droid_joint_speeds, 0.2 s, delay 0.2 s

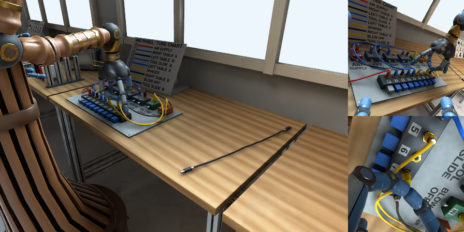R joints 5 -28 -22 120 -10 -94 31, 308 -100 89, 0 0 -100, 96 -29 0, 0, tips 0 -7 162, 121 0 174, 0 8 162, -122 0 175. L joints 13 -56 33 98 126 -90 34, 122 297 244, 84 -55 2, -19 -26 95, 195, tips 0 110 179, 110 0 179, 0 -109 179, -109 0 179. Torso joints 622. Camera -220 -1006 505, 63 64 -44, 72 -70 0

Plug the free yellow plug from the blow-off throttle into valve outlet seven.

[0.00, 0.00, 0.01, -0.04, 0.00, 0.03, 0.00, 1.00, 0.000, 0.000, 0.000, 0.000, 0.000, 0.000, 0.000, 0.000, 0.000, 0.000, 0.000, 0.000, 0.00, 0.00, 0.00, 0.00, 0.00, 0.00, 0.00, 0.00, 0.000, 0.000, 0.000, 0.000, 0.000, 0.000, 0.000, 0.000, 0.000, 0.000, 0.000, 0.000, 0.000]
